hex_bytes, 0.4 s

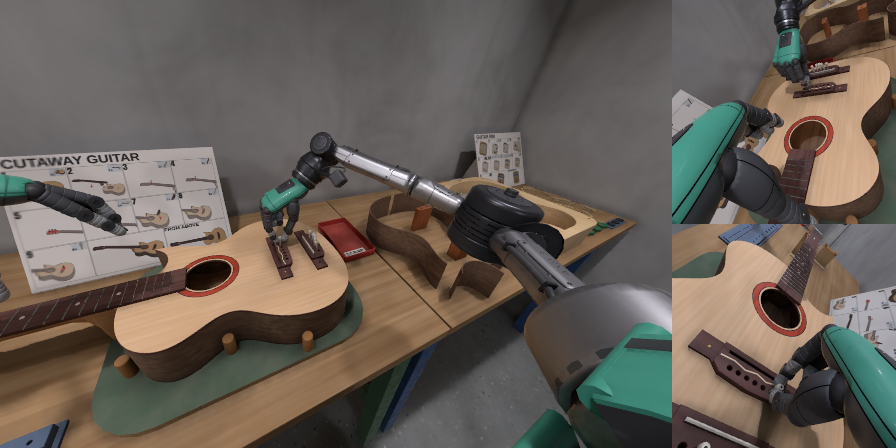R -111 311 423, -6 100 -3, -89 -7 -45, 0, tips 15 37 124, 17 56 125, 7 44 66, -10 41 58, -21 41 53. L -327 204 214, 27 96 7, -50 20 -84, 96, tips 15 12 123, 21 -106 124, 4 -106 125, -13 -107 122, -28 -104 102. Base. Camera 1305, 3 53 84, 100 -6 0

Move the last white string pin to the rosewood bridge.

8028037EF800800800FF280080080080080080080180E7E57FA8077F37FC80D7E3800800800800800800000800800800800800800800800800800800800800800800800800800
